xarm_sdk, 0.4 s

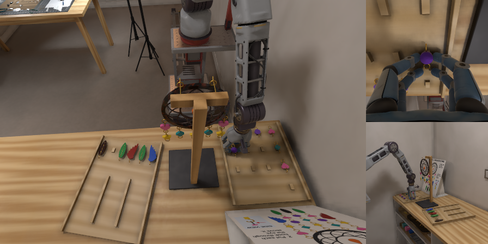R 803 119 826, 0 0 -100, 1 -100 0, 22, tips 18 -20 146, 18 19 147, -18 16 145, -18 -16 145. Base. Camera 1146 -105 1551, -56 1 -83, 6 100 -2
arm.set_servo_cartesian([802.8, 119.0, 825.6, -179.9, -0.1, 0.3])
arm.set_gripper_position(151)
arm.move_thumb(18.4, -19.7, 146.4)
arm.move_index(18.4, 18.7, 146.6)
arm.move_middle(-18.4, 16.2, 145.3)
arm.move_ring(-18.4, -15.9, 145.5)
base.move(0.0, 0.0, 0.0)

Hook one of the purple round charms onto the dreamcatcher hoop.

arm.set_servo_cartesian([802.5, 119.2, 842.5, -179.7, -0.5, 0.3])
arm.set_gripper_position(48)
arm.move_thumb(18.4, -15.3, 145.4)
arm.move_index(18.4, 12.5, 144.7)
arm.move_middle(-18.4, 13.6, 144.4)
arm.move_ring(-18.4, -12.8, 144.6)
base.move(-0.2, 0.0, 0.0)
